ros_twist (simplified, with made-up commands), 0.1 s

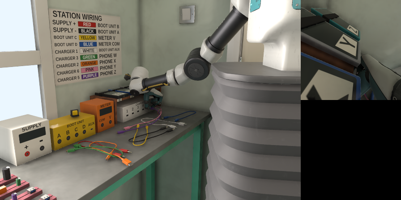R 386 -622 23, 5 -12 -99, -55 -83 8, 4, tips 16 33 106, 18 60 109, 6 45 63, -10 43 56, -21 42 51. Base. Camera 214 604 361, 14 -96 -23, -99 -14 0

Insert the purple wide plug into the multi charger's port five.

twist: {linear: {x: -0.008, y: 0.001, z: 0.004}, angular: {x: 0.00, y: 0.00, z: 0.00}}
gripper: {position: 0.000}
thumb: {thumb_x: -0.023, thumb_y: -0.098, thumb_z: 0.076}
index: {index_x: -0.028, index_y: 0.101, index_z: 0.094}
middle: {middle_x: 0.000, middle_y: 0.000, middle_z: 0.000}
ring: {ring_x: 0.000, ring_y: 0.000, ring_z: 0.000}
little: {little_x: 0.000, little_y: 0.000, little_z: 0.000}
cmd_vel: {linear: {x: 0.000, y: 0.000}, angular: {z: 0.00}}
